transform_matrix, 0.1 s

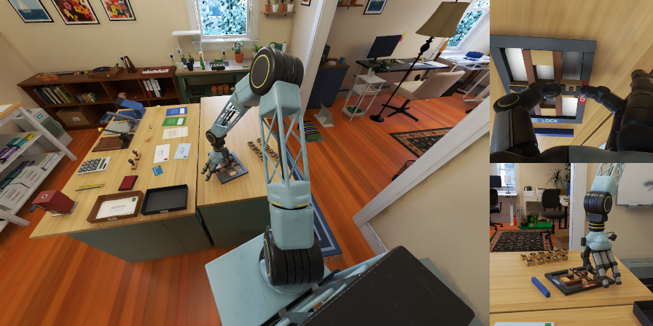R 683 -9 49, 0 0 -100, -5 100 0, 32, tips 0 -29 158, 30 111 168, 0 26 160, -30 115 165. Camera 11 167 846, 60 -31 -74, -45 -89 0
matrix: -0.999 -0.054 -0.002 0.683 -0.054 0.999 0.003 -0.009 0.002 0.003 -1.000 0.049; gripper: 0.032; thumb: 0.000 -0.029 0.158; index: 0.030 0.111 0.168; middle: 0.000 0.026 0.160; ring: -0.030 0.115 0.165

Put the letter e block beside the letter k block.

matrix: -0.999 -0.054 -0.003 0.683 -0.054 0.999 0.003 -0.009 0.002 0.003 -1.000 0.052; gripper: 0.017; thumb: 0.000 -0.028 0.156; middle: 0.000 0.023 0.158; ring: -0.030 0.117 0.164
